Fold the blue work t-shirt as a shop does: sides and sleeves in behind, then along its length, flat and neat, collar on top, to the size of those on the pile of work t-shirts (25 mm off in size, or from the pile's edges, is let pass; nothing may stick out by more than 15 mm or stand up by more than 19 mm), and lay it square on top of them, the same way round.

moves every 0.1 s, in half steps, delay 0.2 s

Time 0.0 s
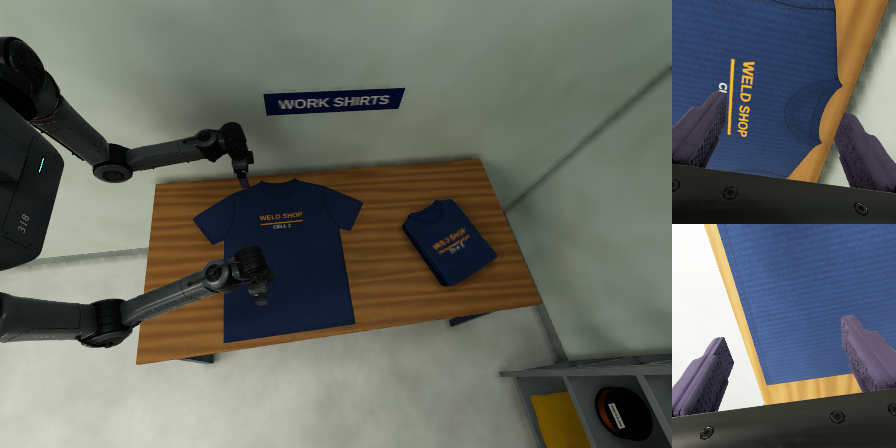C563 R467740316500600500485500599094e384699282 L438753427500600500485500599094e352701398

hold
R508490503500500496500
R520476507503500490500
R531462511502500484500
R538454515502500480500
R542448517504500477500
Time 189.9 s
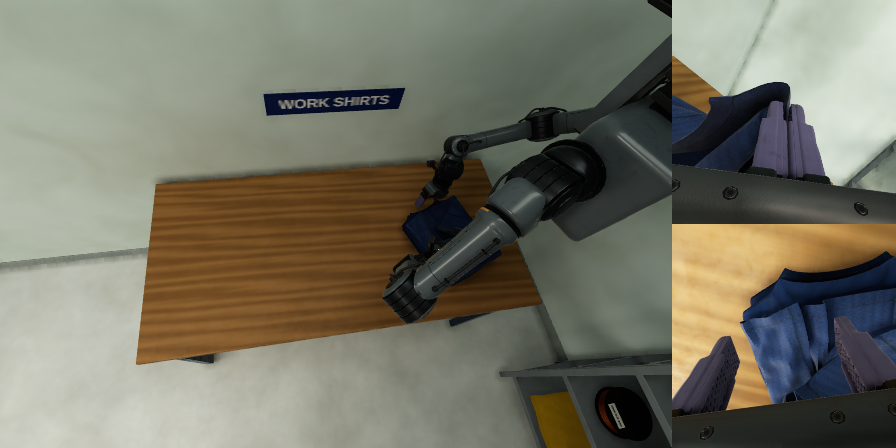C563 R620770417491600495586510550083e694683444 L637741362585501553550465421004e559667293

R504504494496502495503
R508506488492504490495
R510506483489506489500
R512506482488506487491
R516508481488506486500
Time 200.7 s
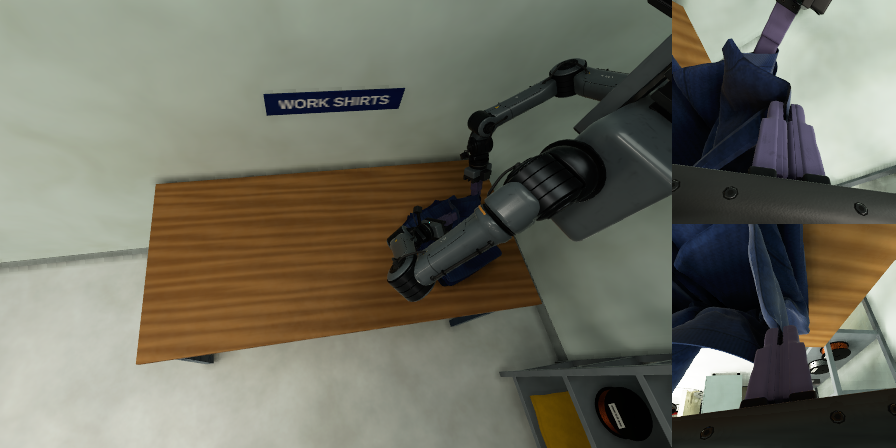C563 R667757418526586456587499550003e706658471 L637750391585503552536424446004e566683309

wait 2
R504506509 L505504507497500499500
R508514520 L507508512497500497500
R511520528 L509512516496500495500
R510522530 L509512516494500496500
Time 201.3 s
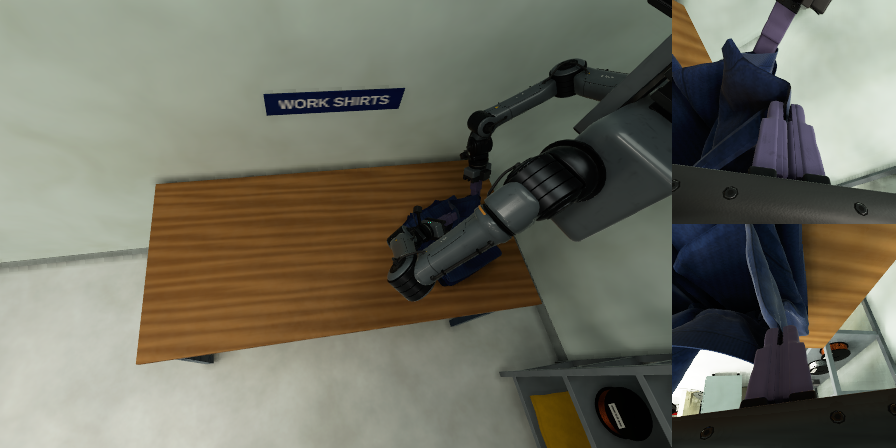C563 R667758420526586456587499550003e707658471 L638751393585503552535423447004e567684310

R511524532 L509514516492500497500
R512526534501500502500 L509516518492500497500
R510526535 L508516519492500497500
R509526533 L508516519494500496500
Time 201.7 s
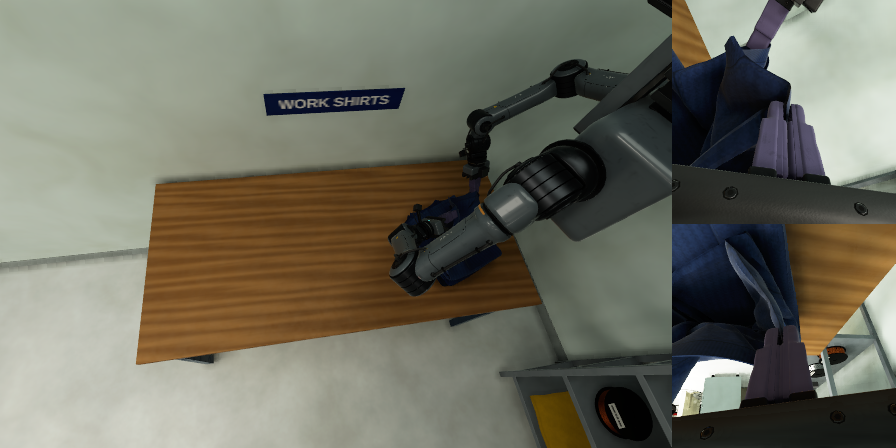C563 R670764427526586456587500550003e708658471 L640754396585503552533419451004e570687314

R507528532 L505518517492500497500
R506528530 L503520518491500495500
R504526524 L502520516491500495500
R501526519500502500500 L502520516491500495500
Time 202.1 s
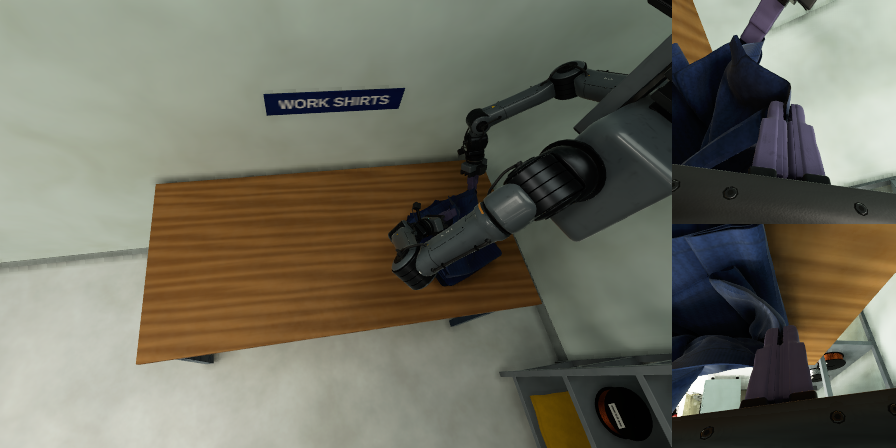C563 R672770434525586456587500550003e707660470 L641758400586503552530415456004e572690320

R497526514497510499500 L500520515491500495500
R496526510497518497500 L500520515491500495500
R493524509497522497500 L499520513490500496500
R492522507497524497500 L498522512490500496500
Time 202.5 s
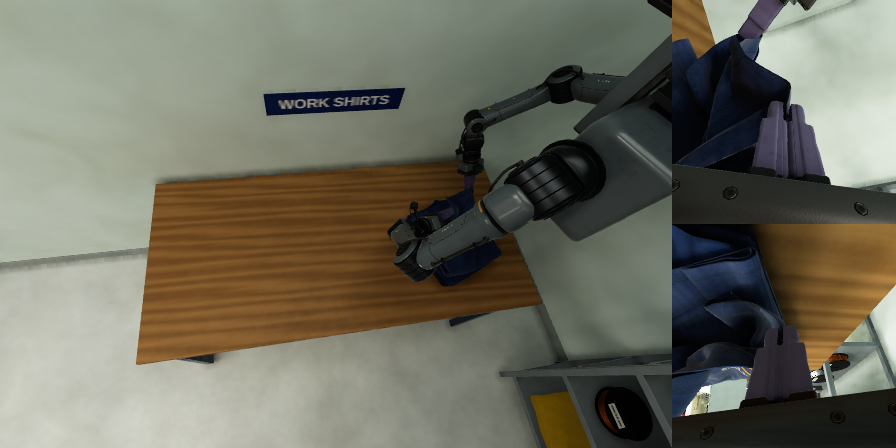C563 R671775438523585453590500543003e706663468 L641763404586503552526411461004e575692326

R490522506495524498500 L496522510491500495500
R488522507495522498500 L496522510490500496500
R487520505496522495500 L490522508490500497500
R486518503496522495500 L487520505490500497500
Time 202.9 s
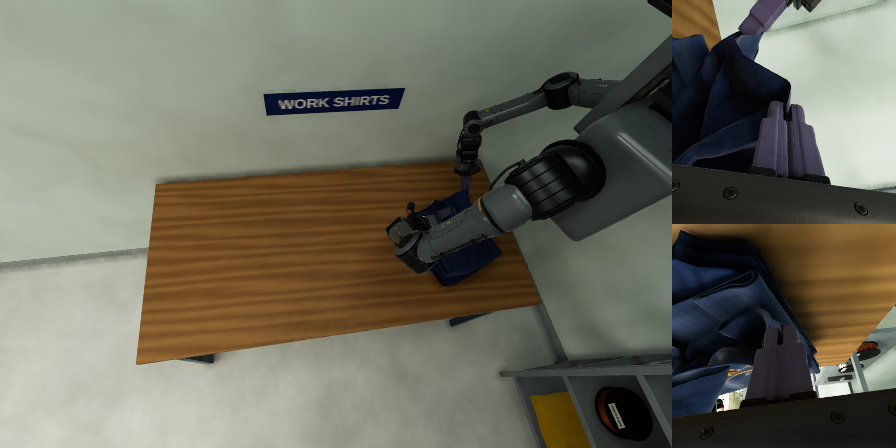C563 R669780439516583446596499527003e705667465 L641768406586503551523408469004e577694332

R484518502497520497500 L485520506490500497500
R483518501497520497500 L485520506490498497500
R483514501497520497500 L482518503492498497500
R482512499497518497500 L483516501492500497500
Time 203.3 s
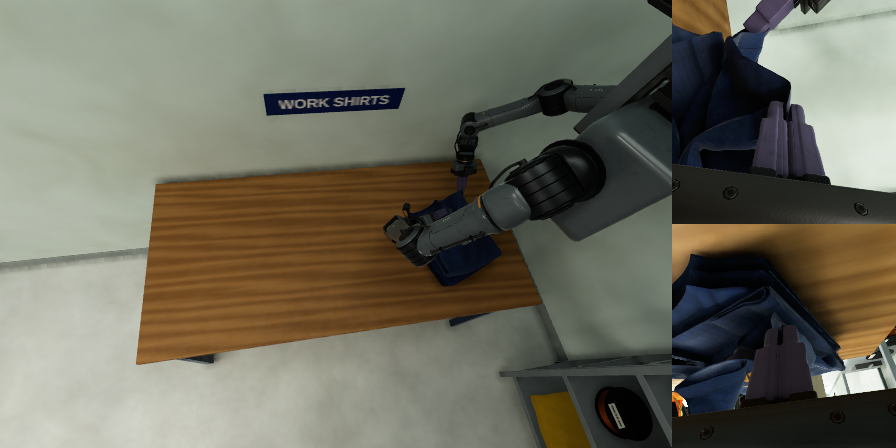C563 R666784440510581442599496511003e702670461 L637772408586505552521405475004e578694337

R483512501497516499500 L484514504492500497500e510502530
R482512499497514499500 L484514502493500499500
R484510498497514497500 L486512502495500498500
R485506500497512497500 L485512500496500500500
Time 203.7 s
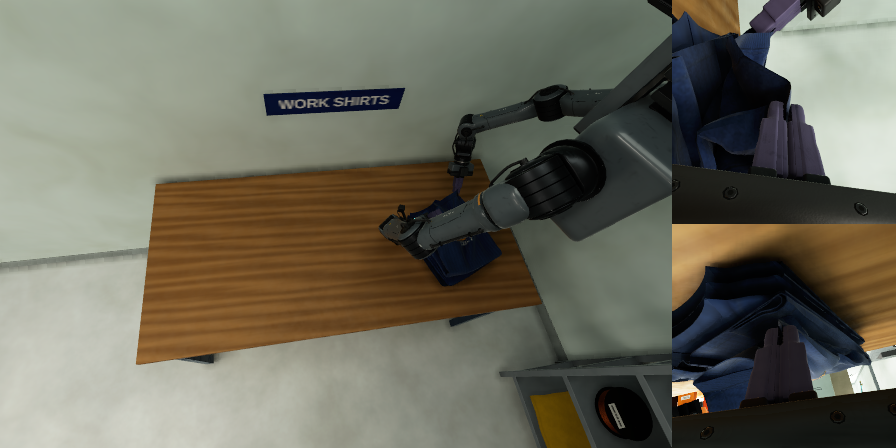C563 R662787439504579439600494499003e699673457 L634775408586506551519404481004e580694342

R491504499 L492506501
R498502501500502500500
hold
hold
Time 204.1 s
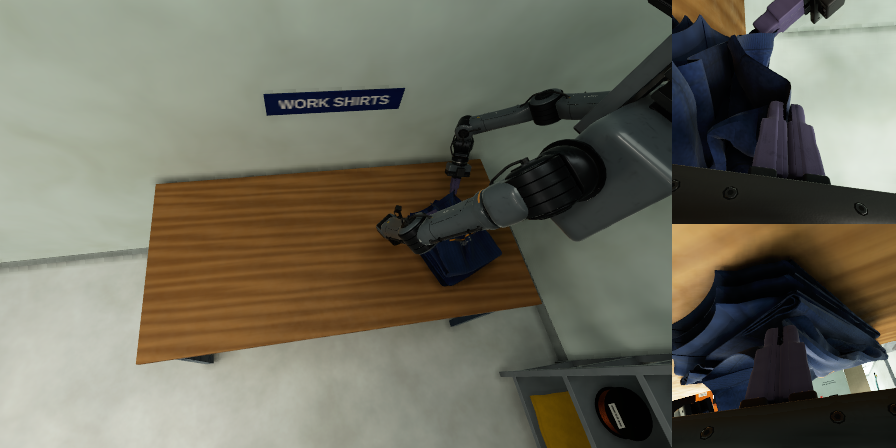C563 R660788439501578437600493494003e696674455 L632777408586507551518403482004e580694345

hold
hold
L501502497499500498500
hold
hold
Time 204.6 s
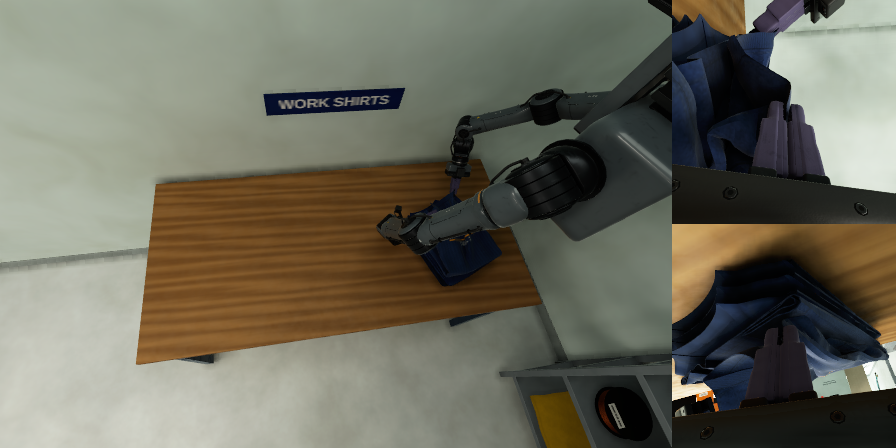C563 R660788439501578437600493494003e696674455 L632777408586507551518403483004e580694345

hold
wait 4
L506494498501500508500
L508486494502498516500
L507482491503498523500
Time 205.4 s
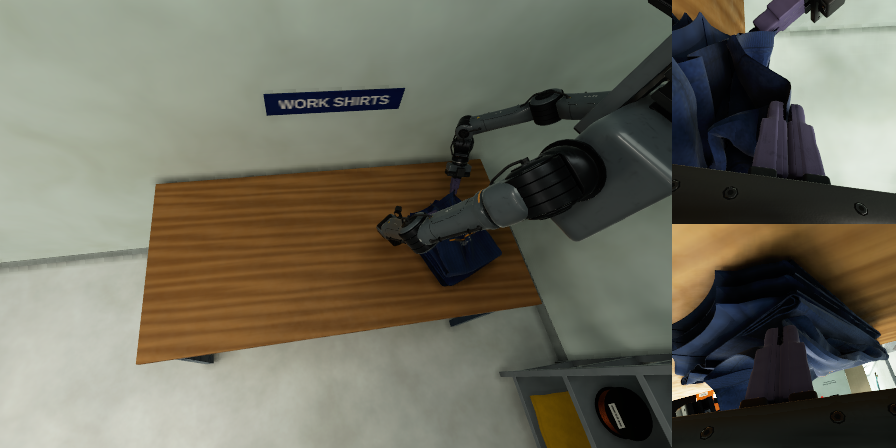C563 R660788439501578438600493494003e696674455 L632777408586507551519403483004e579694343

L508478493505498528500
R500500500 L511476495506498530500
L514476492505496533500
L516476491505496534500
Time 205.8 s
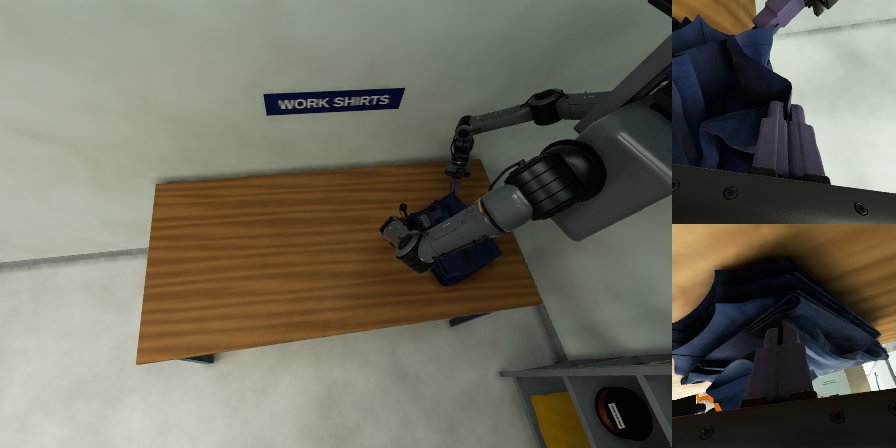C563 R660788439501578437600493494003e696674455 L634773406582521553536409480004e575692324

L519476492505496534500
L521478494505496534500
L523480493506496536500
L523480493505498534500
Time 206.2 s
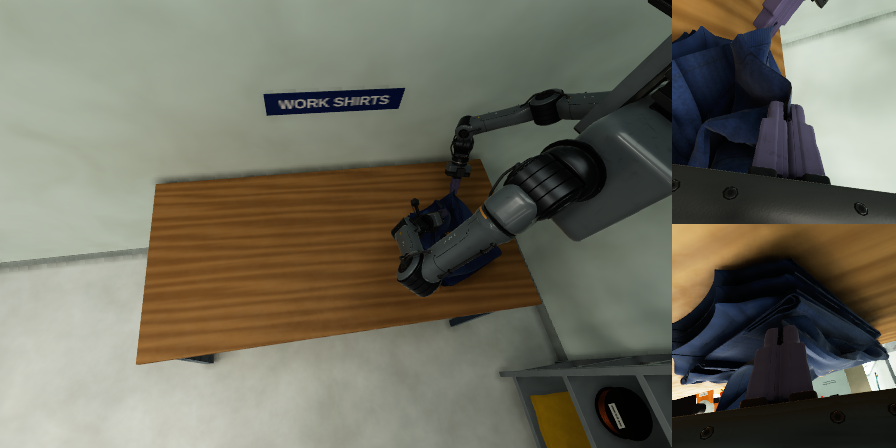C563 R660788439501578437600493494003e696674456 L638767405573540556559423478004e574688309

L524482495505498533500
L524484495506496530500
L524486495505496528500
L522488495504498524500
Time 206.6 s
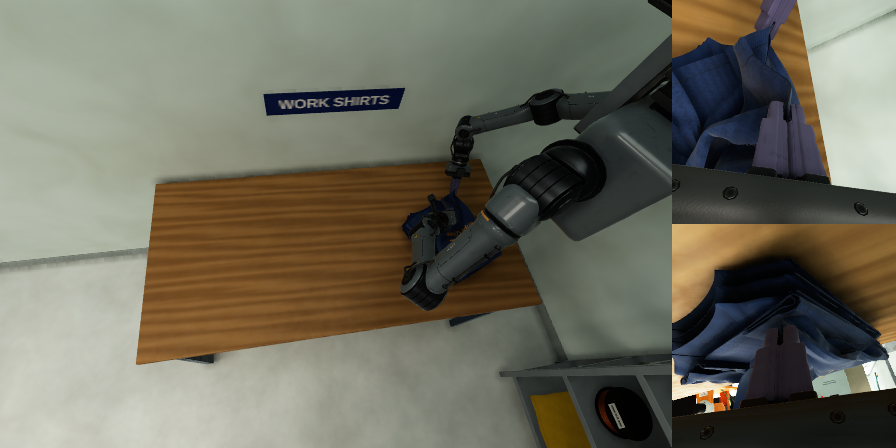C563 R660788439501578437600493494003e696674456 L643763403559555559578442477004e576686302

L516490498503498518500
L510496498502498510500
hold
hold
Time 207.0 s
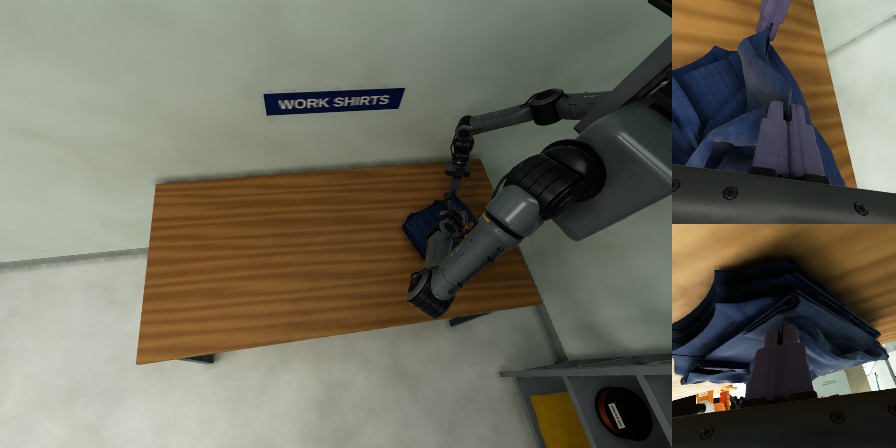C563 R660788439501578437600493494003e696674456 L647761402548562562587455477004e580686299

L499498503500500500500
hold
hold
hold
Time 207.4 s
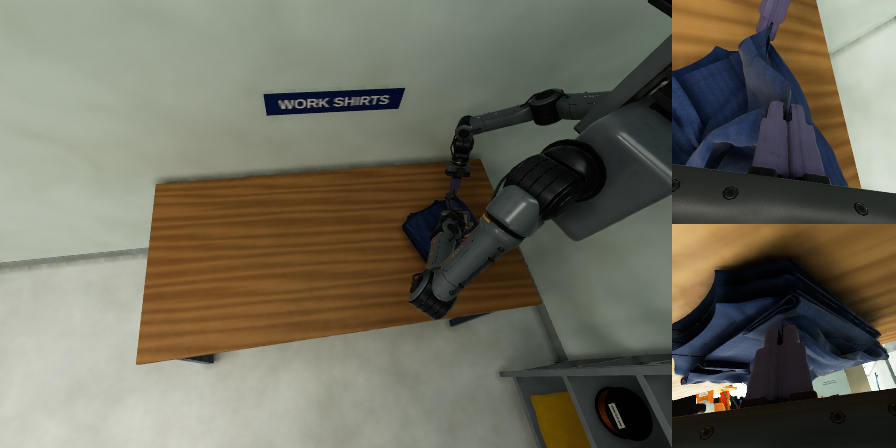C563 R660788439501578437600493494003e696674456 L647761402548563562587456477004e580686299

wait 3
R500498500
Re514502514 Le501508493
Re524508522 L500498500e498518490
Re532514526 Le493522492
Re532516526 Le489524494
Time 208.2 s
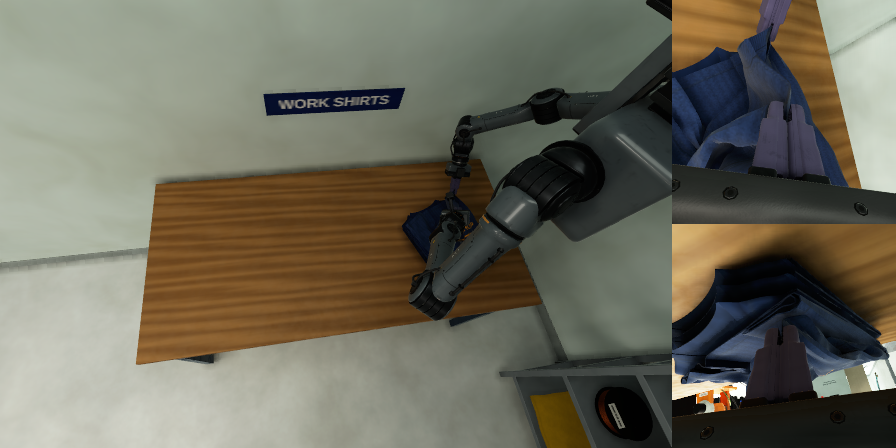C563 R660788439501578438600493494003e699675458 L647761402548562562587456477004e580688298

Re529518523 L500500500e489526494
R500500500e525518518 Le491526495
Re519516514 L500500500e493522494
Re513512510 L498502501e495516498
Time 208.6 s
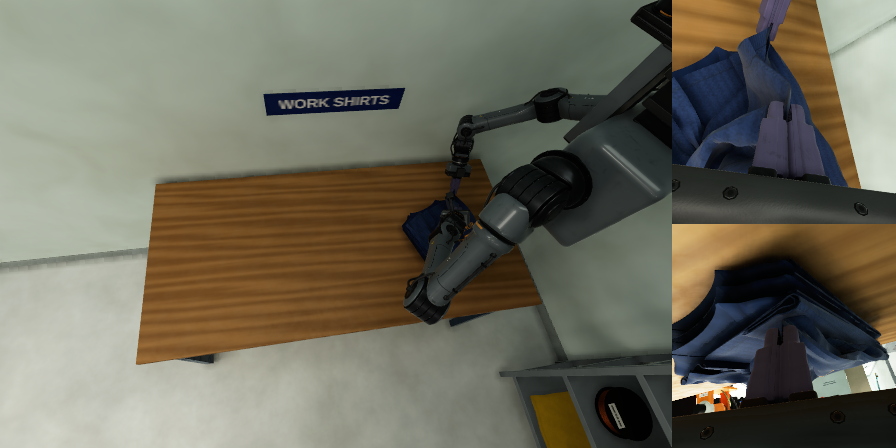C563 R660788439501578438600493494003e706679463 L647761402548563562587456477004e577693297

Le497508499
L500500500
hold
R500502500
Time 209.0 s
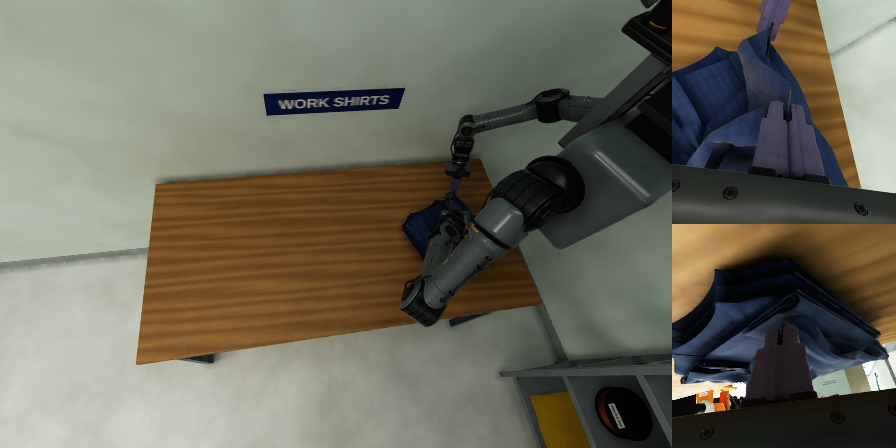C563 R660788439501578438600493494003e708680464 L647761402548563562587456477004e577695296

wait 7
R500500500500500500521
hold
hold
hold
hold
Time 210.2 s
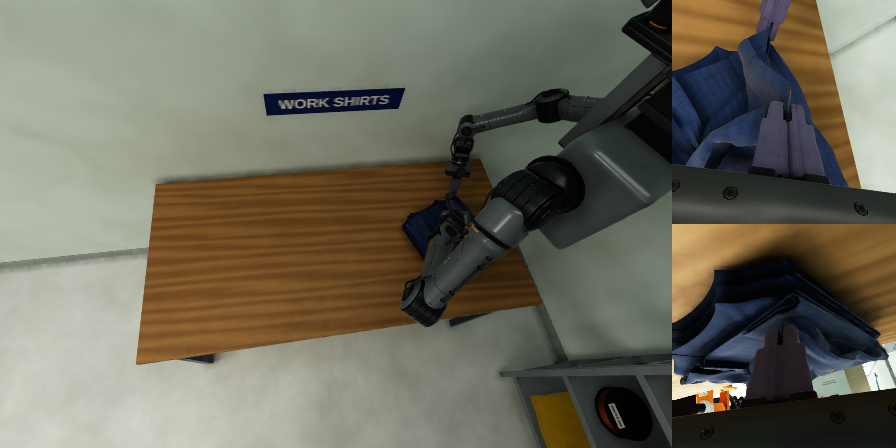C563 R660788439501578437600493494003e707680464 L647761402548563562587456477004e577695296

hold
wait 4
R500500500500500500505
R500494504502500504500
R499486509501500508503
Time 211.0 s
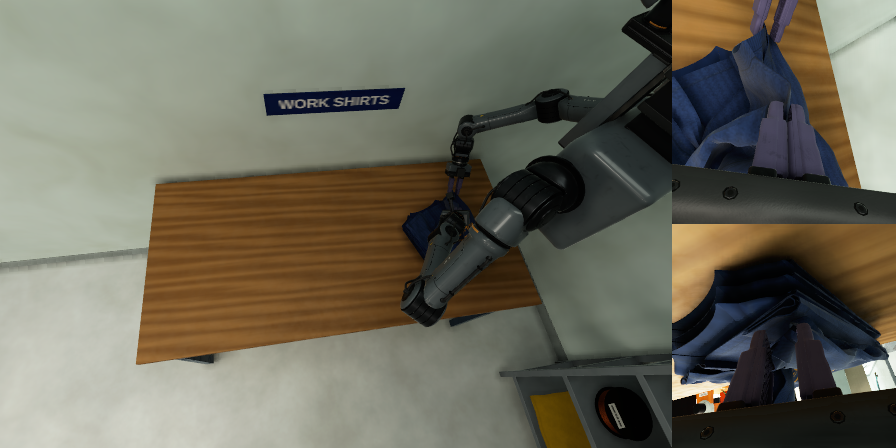C563 R660788439501578438600493494024e707680464 L647761402548563562587456477004e577695296

R500480515501500513500
R499478518502500516500
R500478515503500518500
R502478514501502519500
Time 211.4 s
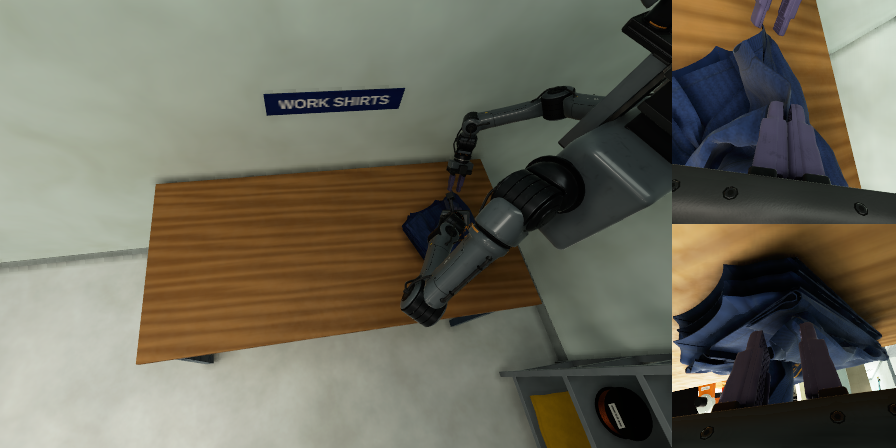C563 R660784442494579439600502494029e714678467 L647761402548563562587456477004e577695296

R505482511501502519503
R505490507503500523505
R508496503504500526500
R512498502503500529507
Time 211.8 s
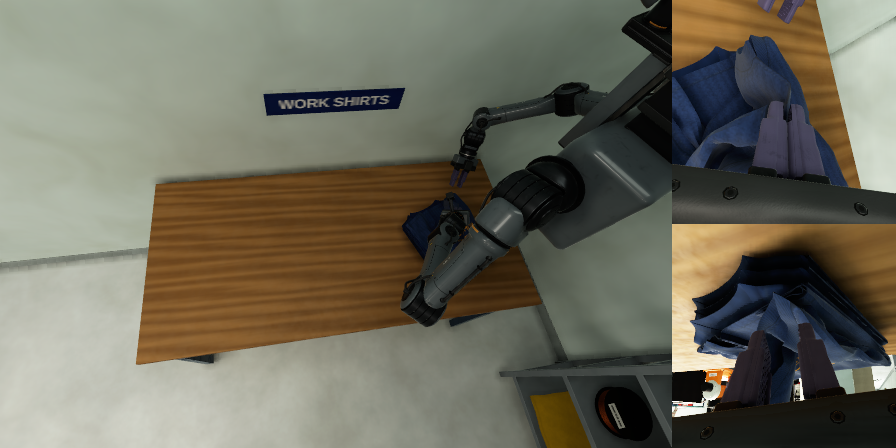C563 R660780445482578440598518494027e725676468 L647761402548563562587456477004e577695296

R514498503502500532500
R516498502503502533500
R520500501505502534500
R525500498505502534503
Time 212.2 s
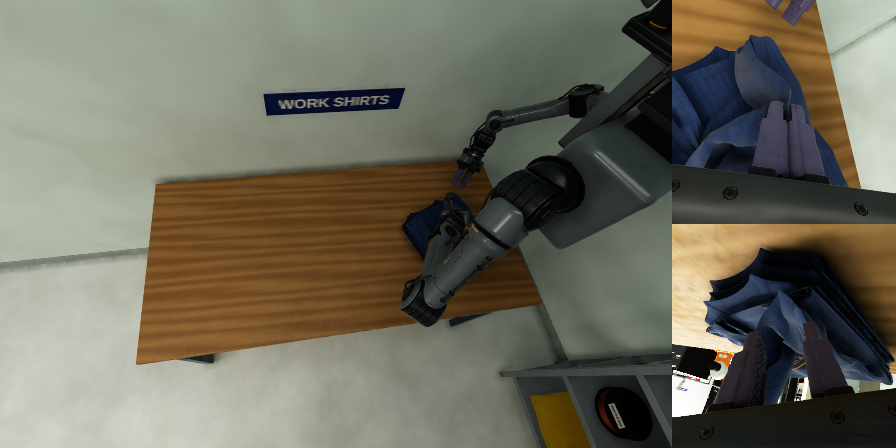C563 R663780445464573442591540494034e739676466 L647761402548563562587456477004e577695296

R523496499504502535500
R523496499504500535500
R523498497504500535500
R523498497504502535500
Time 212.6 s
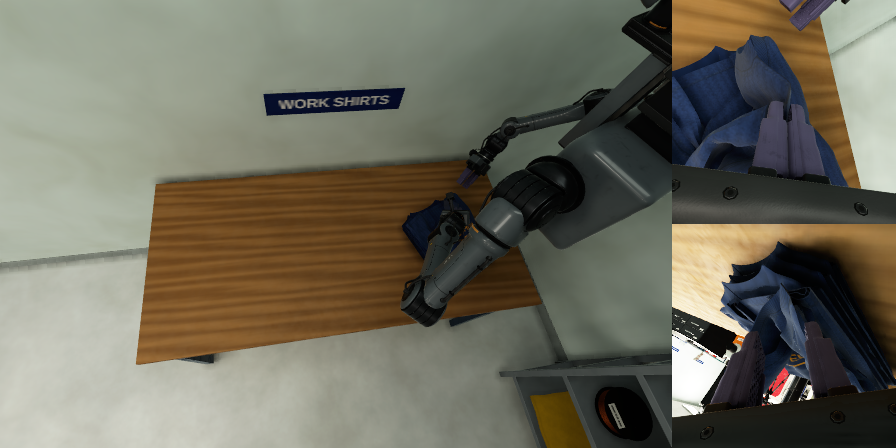C563 R668779445446563445578563495037e750676462 L647761402548563562587456477004e577695296

R520498496505502534500
R517498495505502534503
R515498494505500533500
R514502492504500531504
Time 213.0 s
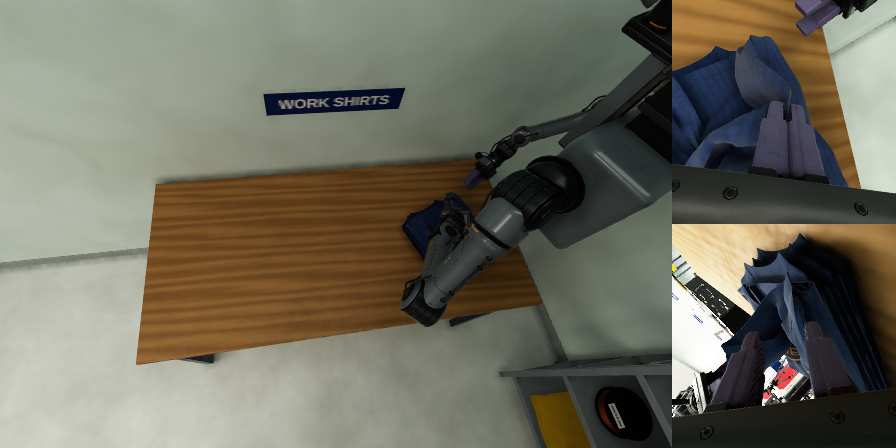C563 R673779444430548447558581497037e757677457 L647761402548563562587456477004e577695296

R513506488503502529500
R513508484502502527500
R513510484504500526500
R510512483504500526500
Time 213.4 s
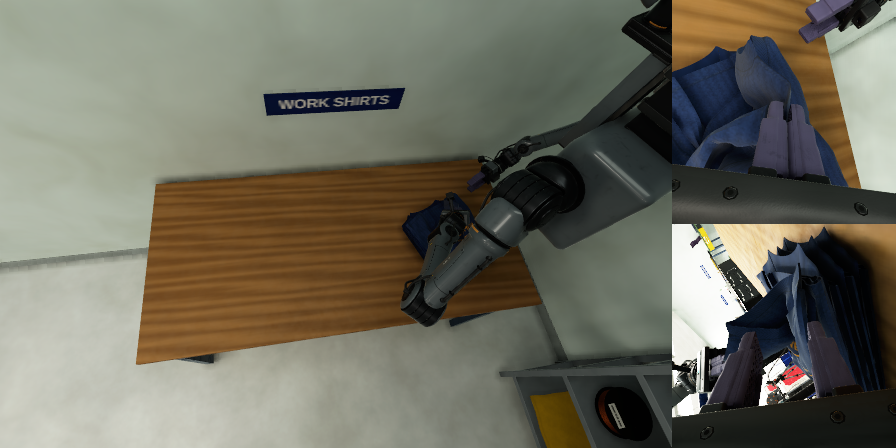C563 R676780442421533449539592499041e757682452 L647761402548563562587456477004e577695296

R510514483504502524500
R510514483503502523504
R508512484502500521500
R505512485501500519500
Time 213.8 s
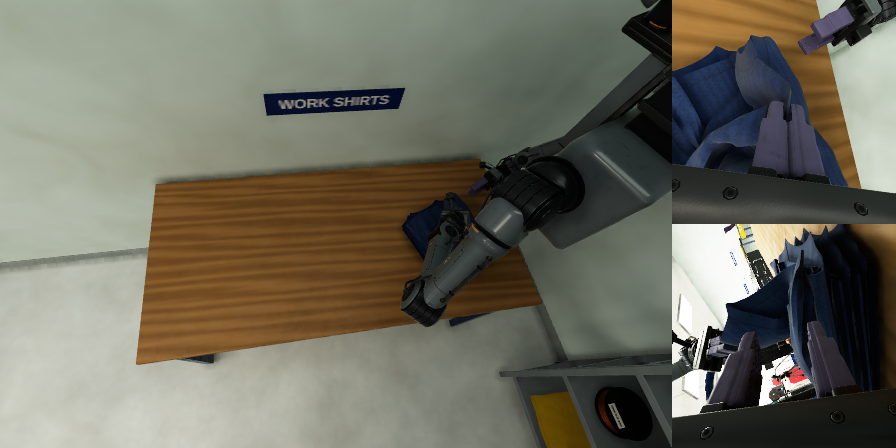C563 R678783438416519450521598502041e754689447 L647761402548563562587456477004e577695296

R505512485502500516500
R505510485502500514504
R503506492
R501502497501500502500
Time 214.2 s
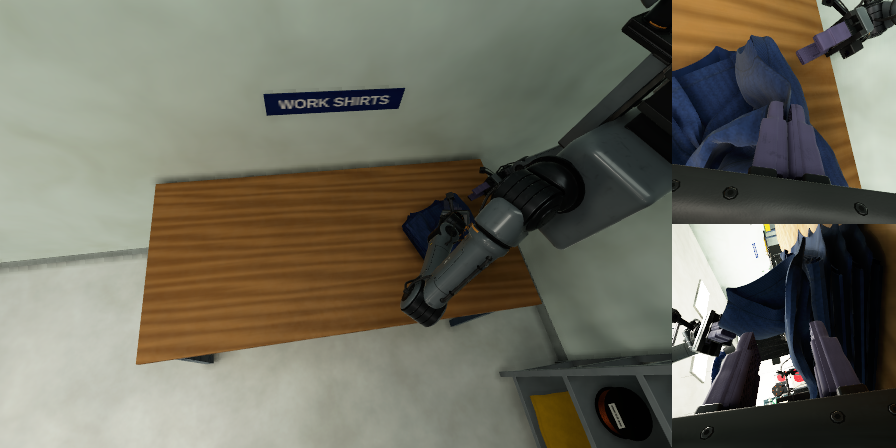C563 R680785435414508450508600503045e749695442 L647761402548563562587456477004e577695296

hold
hold
R500500500500500500503
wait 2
R494500496
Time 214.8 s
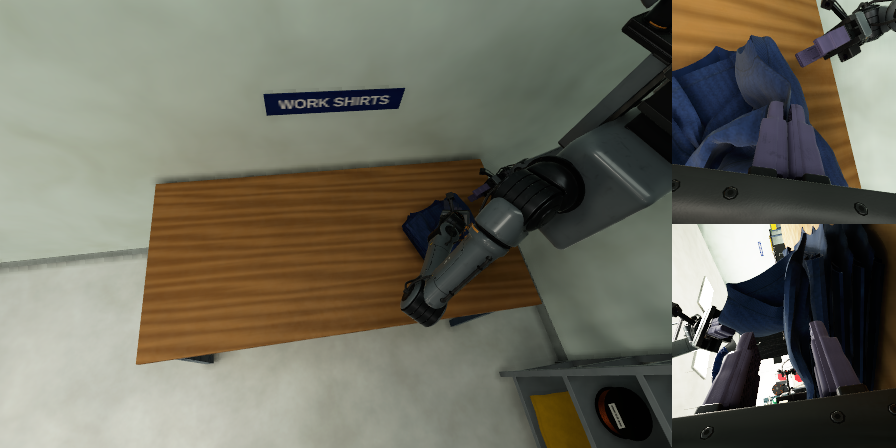C563 R680785434414508450507600504045e749696442 L647761402548563562587456477004e577695296

R487500495498500501503
R482500492499500503494
R479500491
R478498489
R476498488
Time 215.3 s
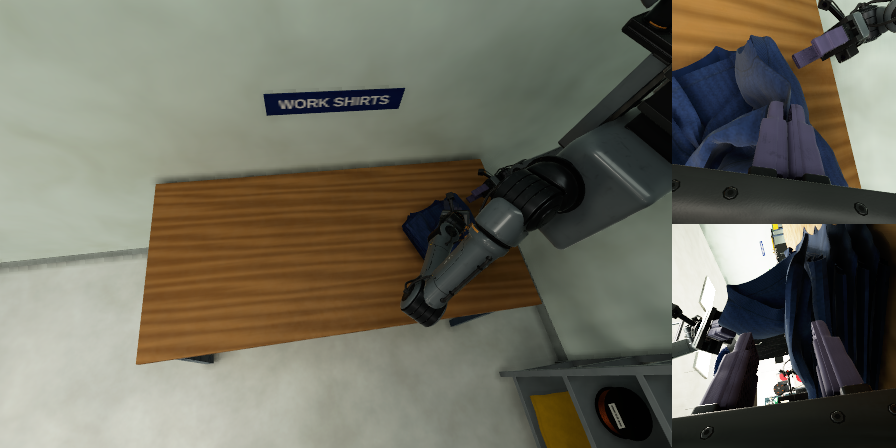C563 R677785433414506450505600503045e748697441 L647761402548563562587456477004e577695296

R476498488
R476498488499502503500
R478498489
R480500489 L500500500
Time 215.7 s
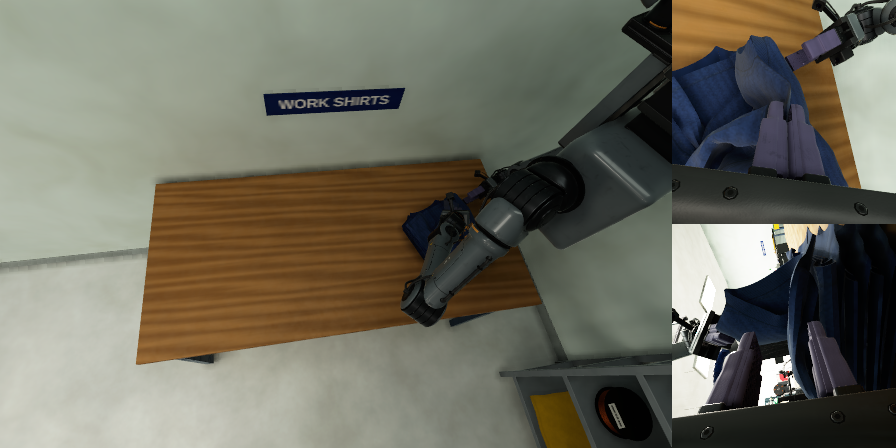C563 R672785430414506450505600503042e747697441 L647761402548563562587456477004e577695296

R482500492
R484500493
R491500495
hold
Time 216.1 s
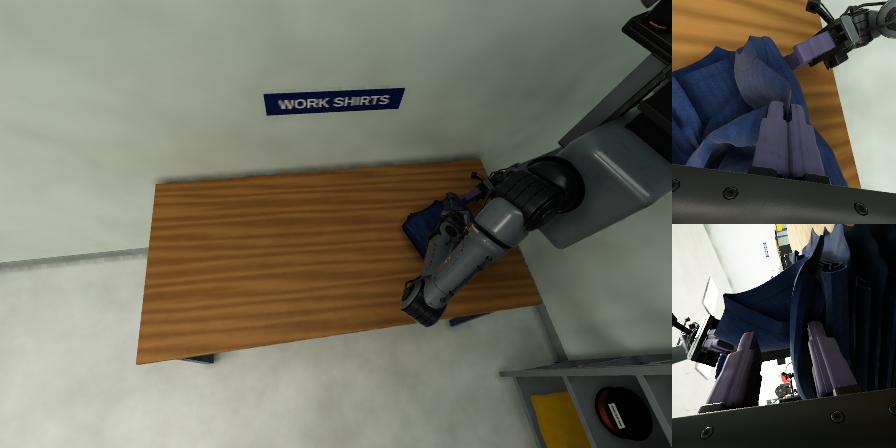C563 R667785428413505450504600503042e745698440 L647761402548563562587456477004e577695296

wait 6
R500500500500500500486
hold
hold
hold
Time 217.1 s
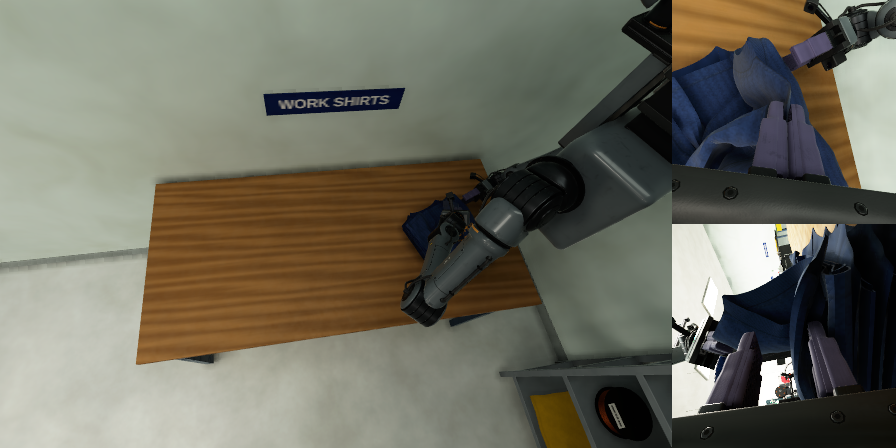C563 R667785428413505450504600503042e745698440 L647761402548563562587456477004e577695296

hold
hold
R500500500500500500487
hold
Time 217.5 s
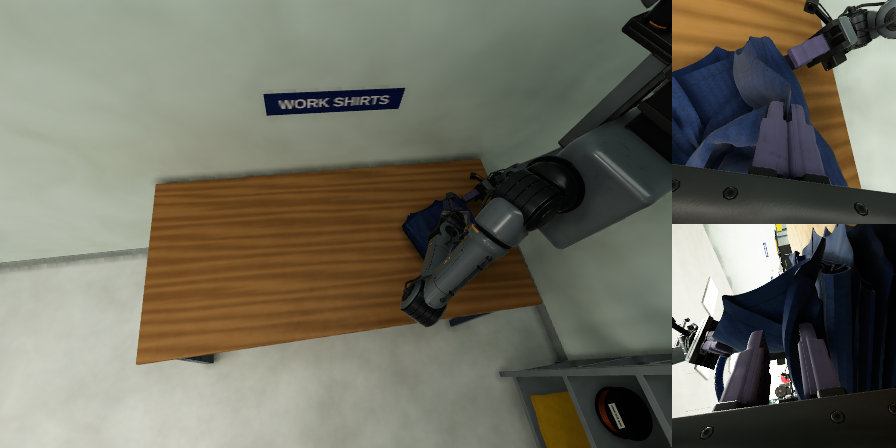C563 R667785428413505450504600503028e745698440 L647761402548563562587456477004e577695296

R500500500500500500485
hold
hold
hold
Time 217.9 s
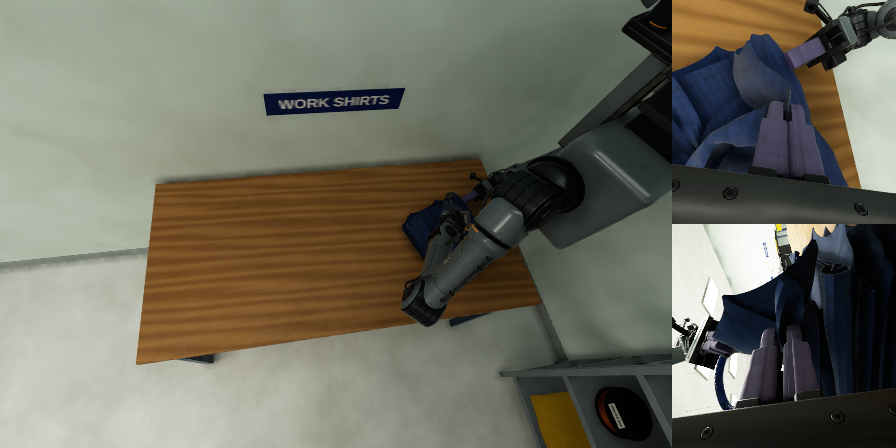C563 R667785428413505450504600503002e745698440 L647761402548563562587456477004e577695296

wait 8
R500494500506500498500 L500492496503500501500
R500488500510500494500 L503486490504502500500
R502486499514502492500 L505482487506502500500
R502484499514502492500 L505478487507500501500
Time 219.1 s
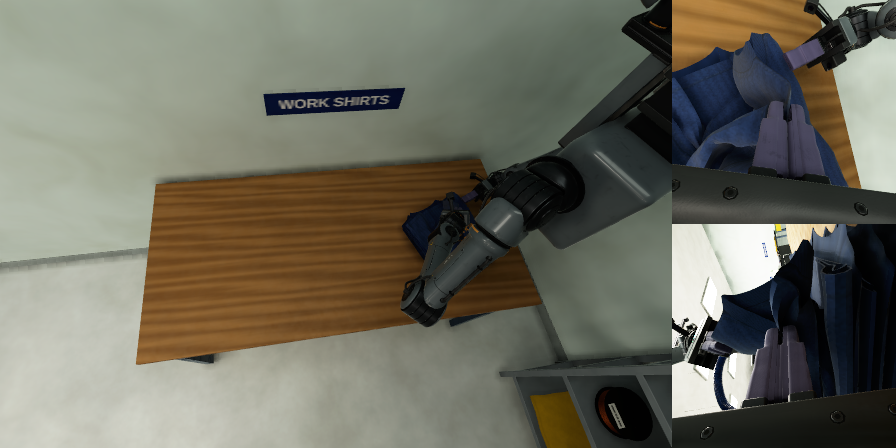C563 R667784428413508451506600505002e749696442 L647760402548562562587457476004e576694295

R501482497516502491500 L504476483507500501500
R501482497520502490500 L506474482509502501500
R501480497521502489500 L505474481509502501500
R501480497521502487500 L506472478511502500500
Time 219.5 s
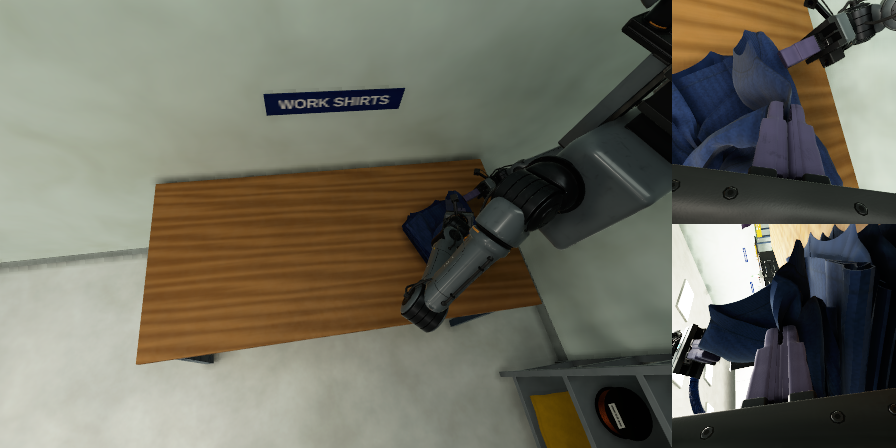C563 R667780427414519454512598517002e757689445 L648755398548559565587459473004e575691291

R501480497521502487500 L505474476511502500500
R500480496521502487500 L505474476509500501500
R502480495523504486500 L507472475509500501500
R502480495522506485500 L507472475511502500500
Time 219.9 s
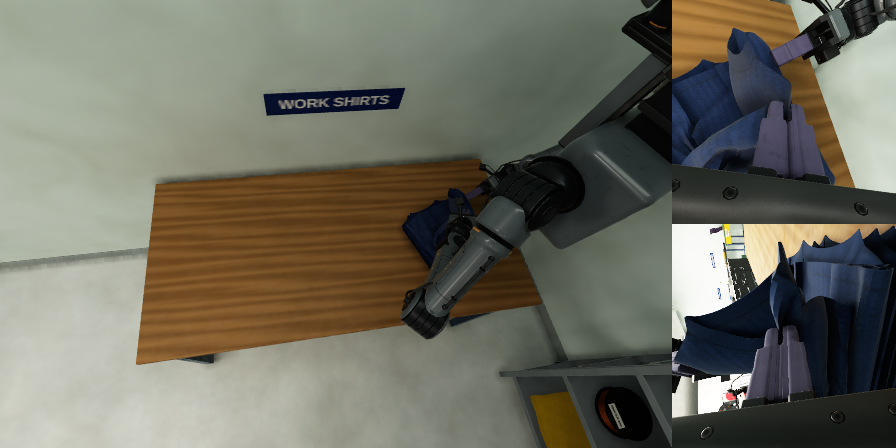C563 R667776427415534459522592532002e765681448 L650749394549554569587461469004e574686286

R502482495520508485500 L507476475512502502500
R502482495520508485500 L505476476512502502500
R503484492520506485500 L507478475509502501500
R501484493519506488500 L505478476509502501500
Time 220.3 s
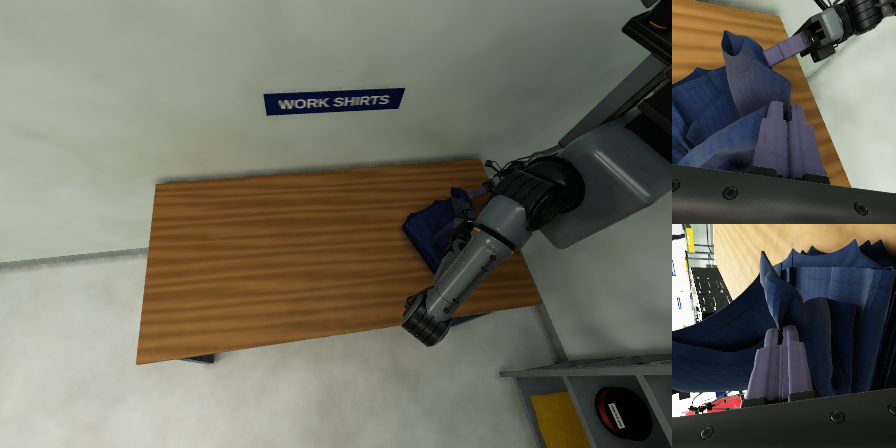C563 R667772426418549470533583546002e771675448 L651743388549549572587465465004e573681282

R501486493517506489500 L504480479509500501500
R504488494514506488500 L504484479506500500500
R502488495513506490500 L506486482506502500500
R500490496512504493500 L505488485506502500500
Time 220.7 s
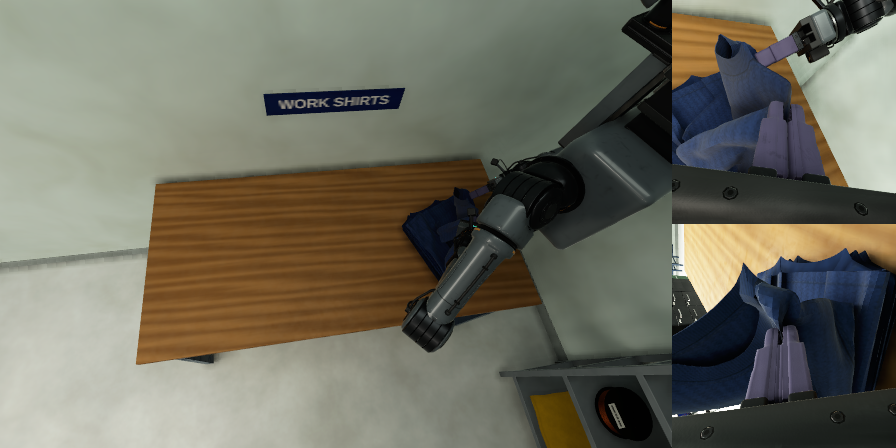C563 R668769424423561481543572554002e774671447 L652739383549545575587467462004e571677279

R501496497507502495500
L499498498
hold
hold
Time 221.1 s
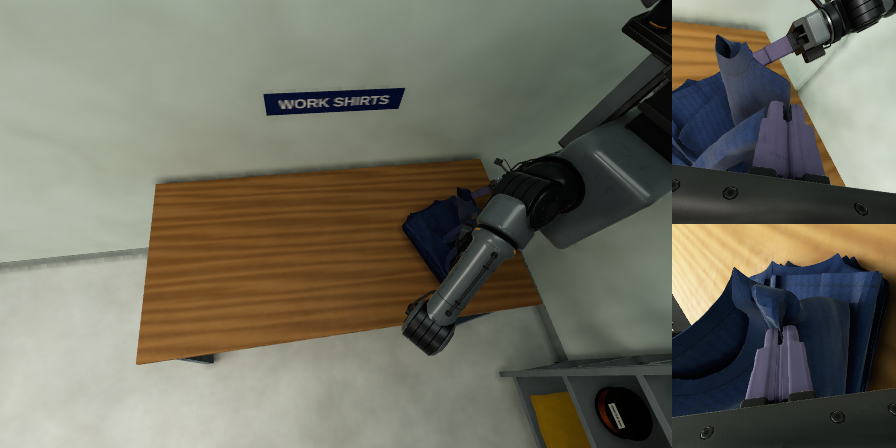C563 R668767423425565487548566558002e775671447 L653737380550542576586468461004e571675278

hold
hold
hold
hold
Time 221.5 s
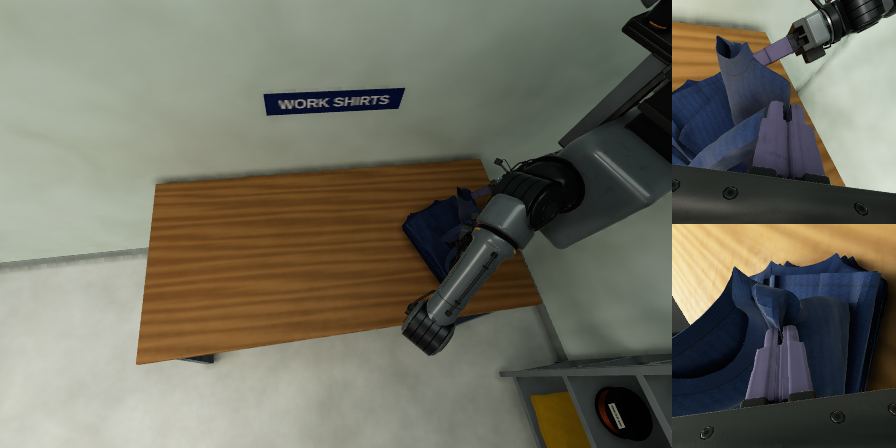C563 R668767423425565487548566558002e775671447 L653737380550542576586468461004e571675278

hold
hold
hold
hold
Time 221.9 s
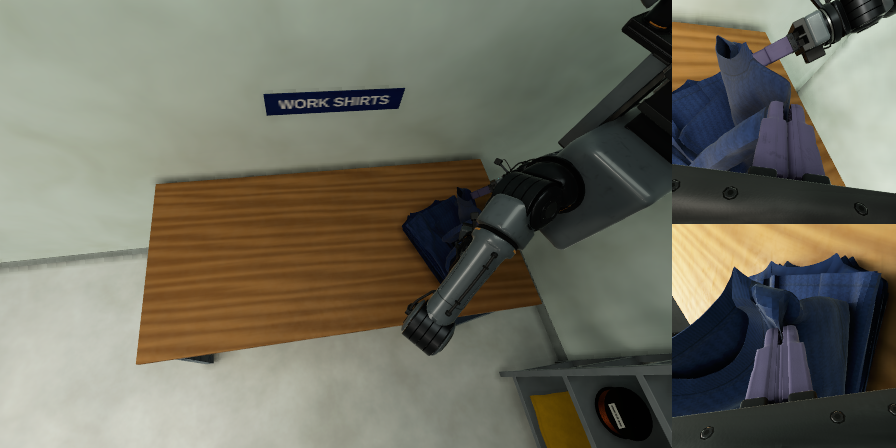C563 R668767423425565487548566558002e775671447 L653737380550542576586468461004e571675278

hold
hold
hold
hold
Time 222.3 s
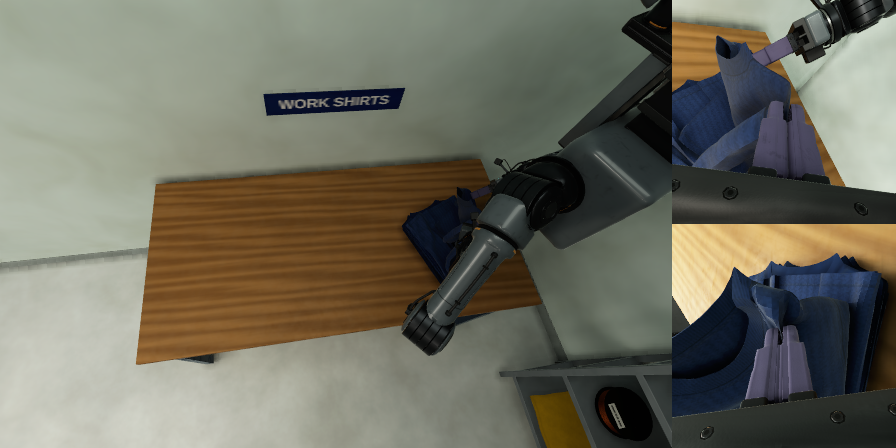C563 R668767423425565487548566558002e775671447 L653737380550542576586468461004e571675278

hold
hold
R501506502499500498500 L500504504498500501500
R500512504498500494500 L500510511496500502500
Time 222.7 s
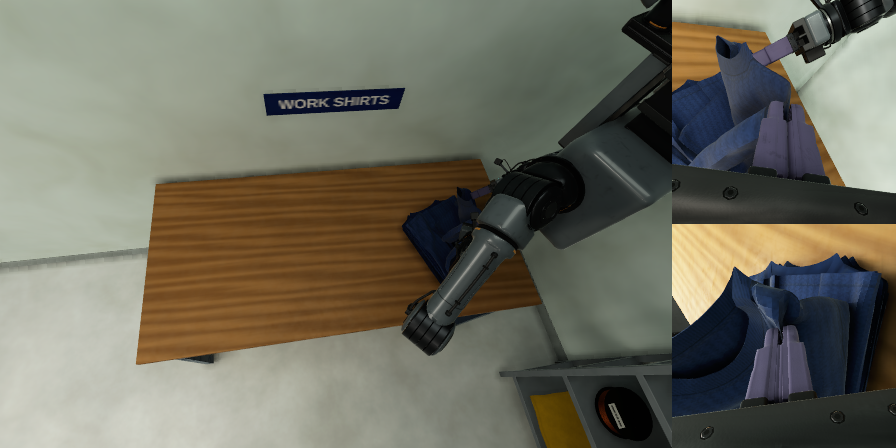C563 R668767423425565487548566558002e775671447 L653737380550542576586468461004e571675278

R500516504497502493500 L498516516494498500500
R502518504497502493500 L497518519494498500500
R502520504496502491500 L499520518494500500500
R503520507496502491500 L497522519491500499500
